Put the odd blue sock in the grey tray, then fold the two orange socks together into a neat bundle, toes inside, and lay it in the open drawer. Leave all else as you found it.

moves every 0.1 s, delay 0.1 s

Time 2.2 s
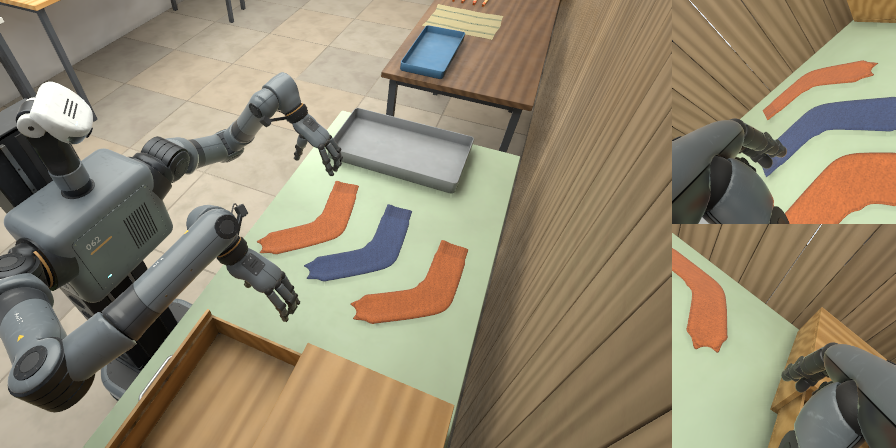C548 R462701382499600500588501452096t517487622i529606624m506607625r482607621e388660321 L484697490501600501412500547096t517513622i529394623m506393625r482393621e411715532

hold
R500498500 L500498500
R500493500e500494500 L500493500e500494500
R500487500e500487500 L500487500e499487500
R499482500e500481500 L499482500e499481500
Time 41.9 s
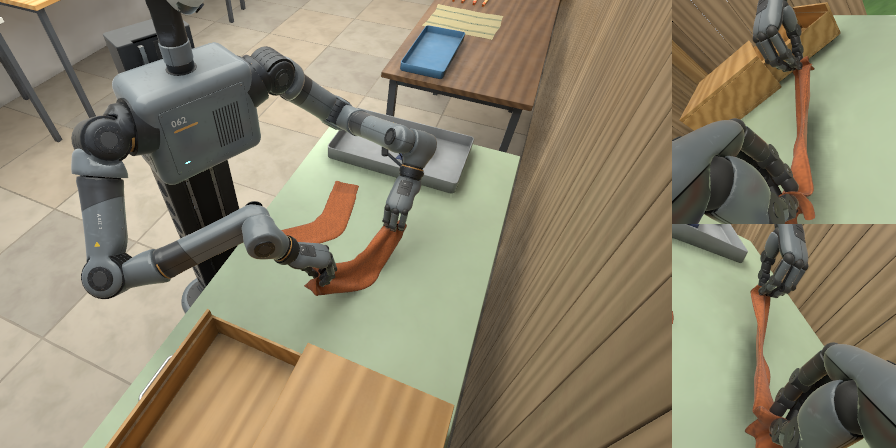C548 R487717407505600501598495521000t518542621i524558624m506557623r487553621e375692390 L538717451498600495539505592000t518457621i524442624m506443624r487447621e500691543

L500500500 B484500510
B468499521
R498497505 B456499530
R497496506499499499500 L497497506499499499500 B452499531
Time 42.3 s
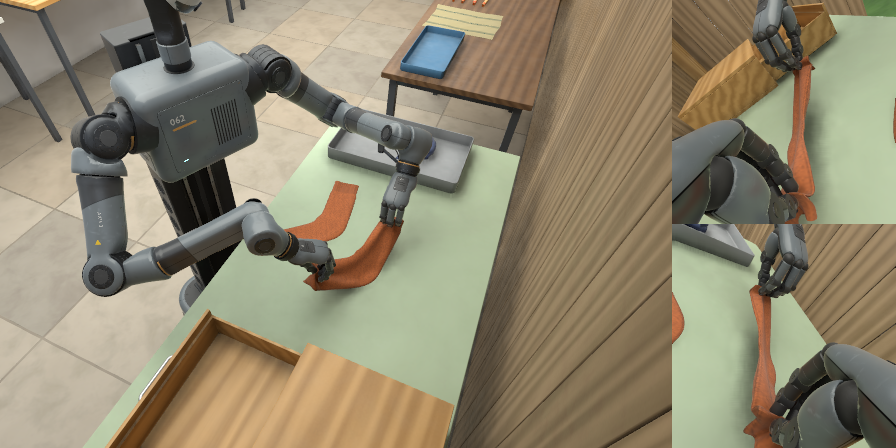C548 R485718417505600502597495526000t518542621i524558624m506557623r487553621e372692398 L534718463497600496535505594000t517457621i524442624m506443624r487447621e489691557

L498498503 B456499528
B466499522
B481500511
L503502496
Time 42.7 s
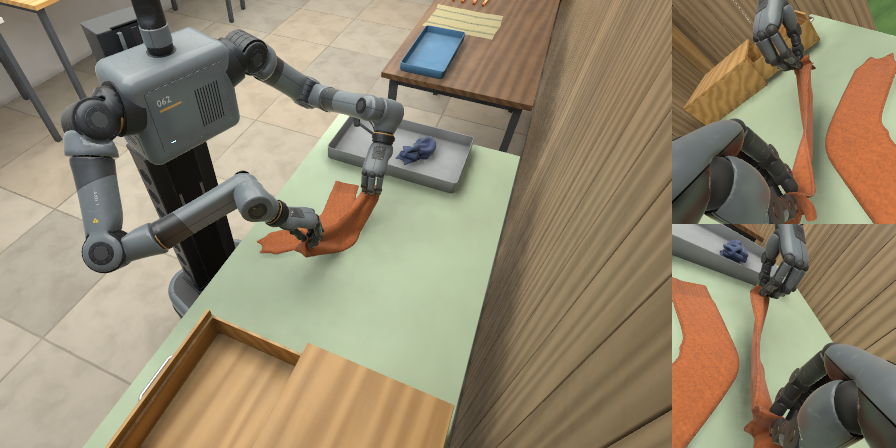C548 R478717437506600501594494534000t518542621i524558624m506557623r487553621e369692406 L524717487499600494527506596000t517457621i524442624m506443624r487447621e475691573

hold
hold
hold
hold
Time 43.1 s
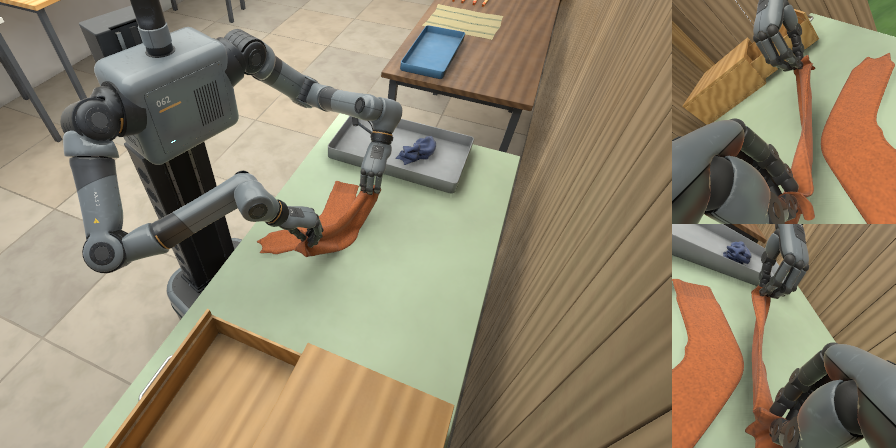C548 R478718437505600502594494534000t518542621i524558624m506557623r487553621e368692407 L524717486499600495527505596000t517457621i524442624m506443624r487447621e474691574

hold
hold
hold
hold
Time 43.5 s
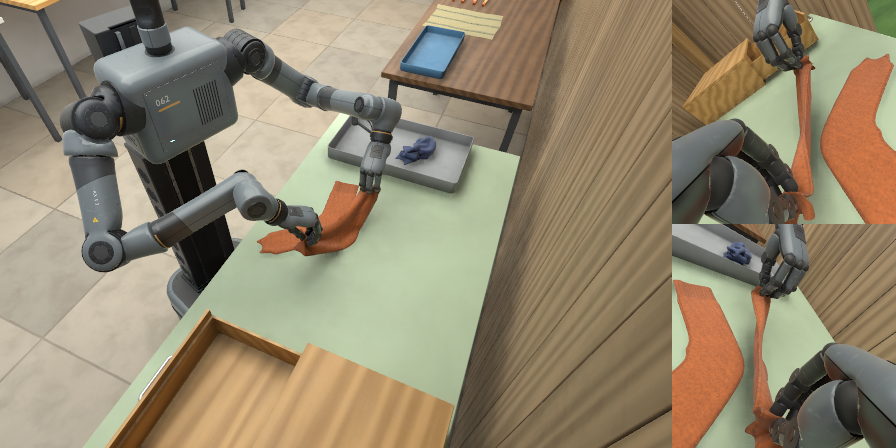C548 R478717438505600502594494534000t518542621i524558624m506557623r487553621e368692407 L523717487499600495527505596000t517457621i524442624m506443624r487447621e474691574

hold
R492502507 L493502507i499509497m500503499
R484506515t501511496i499490497m500497499 L485505514t501489496
R475514523 L475512522i499510497
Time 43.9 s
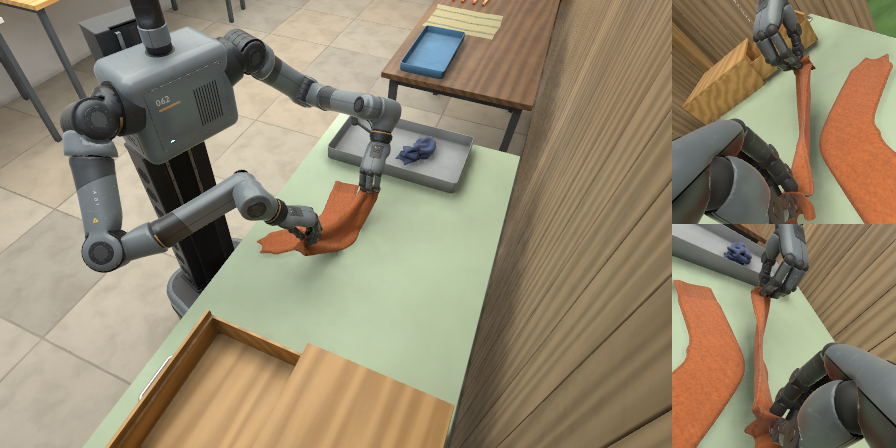C548 R476718439505600502594494534000t518542621i524558624m506557623r487553621e367692407 L522718488499600495527505596000t517457621i524442624m506443624r487447621e473692575

R469521529 L469519528m500504499
R470527528t501512495i499490496m500496499 L470524528t502488495i499510496r500501500
R475530523r500499500 L474526524i499510496m500504498
R481529518500500501500 L481525518
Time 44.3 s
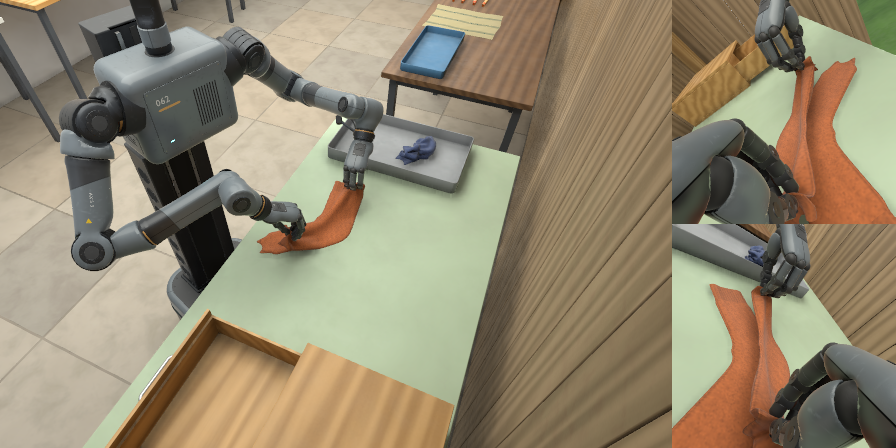C548 R463728451506600502594494534000t517542622i524557625m506557624r487553621e354698415 L509727500499600495527505596000t517457622i524443625m506444624r487448621e454692587

R486525513 L486522513
R491519508 L490517508501501501500
R494512505 L494512505
R497506503t501506498i500494498m500500499r500504500 L497506503500500500500t501494498i500506498m500500499r500497500
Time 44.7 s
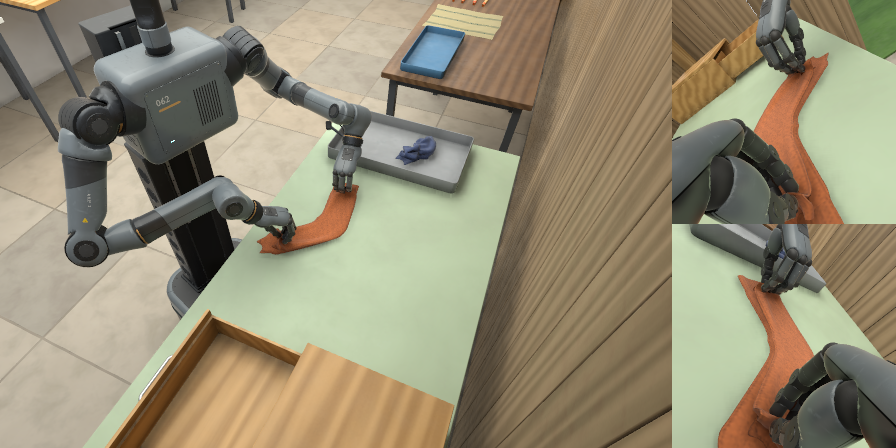C548 R458738456505600502594495534000t517542622i524558625m506556624r487552621e348700418 L503735505498600495528505596000t517457622i524443625m506444624r487448621e448692590

R499501500t500498500i500498499m500502500r499506500 L499501501t500502500i500502499m500498500r499494500
R499497499t499486502i501508500m500509501r499509500 L502497502t499514502i501493500m500491501r499487500
R498495497t499491502i500503500m500504501r499506500 L504495503t499510502i500497500m500497501r499494500
R497495495t500487502i501509501m500508501r499509500 L505495504t500513502i501491501m500493501r499492500
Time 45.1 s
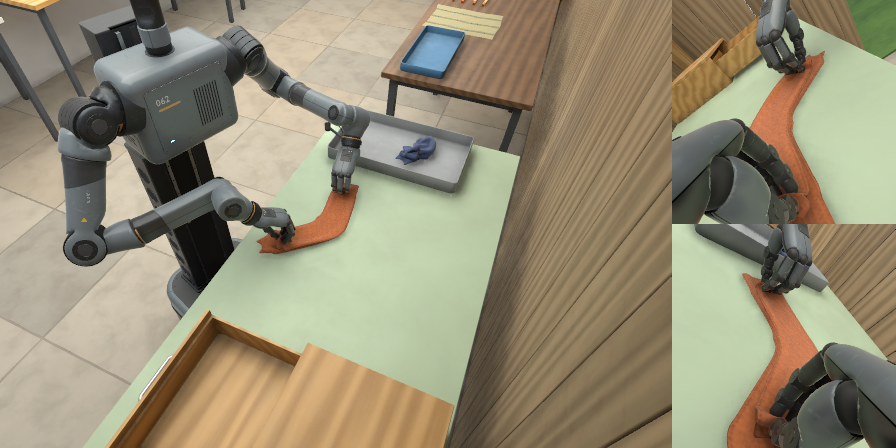C548 R457738457505600502594495534008t517536623i525560624m506561624r486559621e348700418 L504736507498600495527505596008t517464623i525440624m506439624r486439621e448691590

R496498494t500488500i501510500m500510500r499509500 L505497505t500512500i501490500m500490500r499491500
R496503495t500486500i501513500m500513500r499514500 L504503504t500514500i501486500m500486500r499491500
R497508497i501510500 L503509502r499490500
R499511498 L501512501r499493500
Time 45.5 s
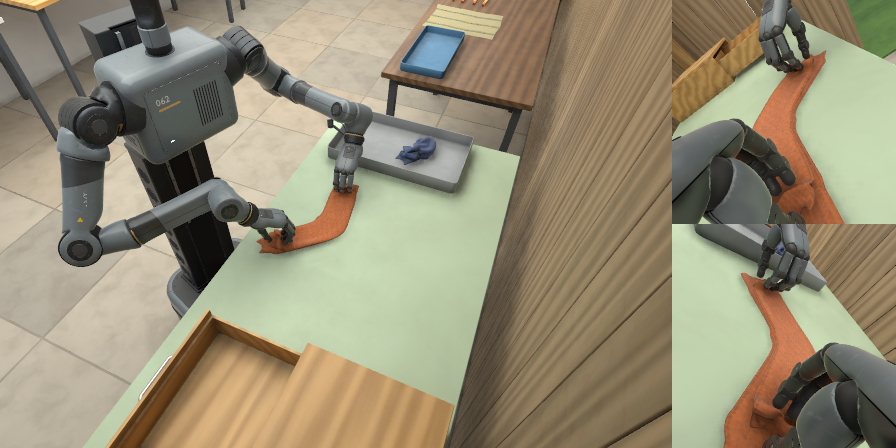C548 R455738454505600502594495534035t517521624i526573625m506573625r485572621e346699417 L505736508498600495527505596035t517479624i526427625m506427625r485430621e449691590

R499512499 L500512500
R500508500r500501500 L500507500
hold
L501504500
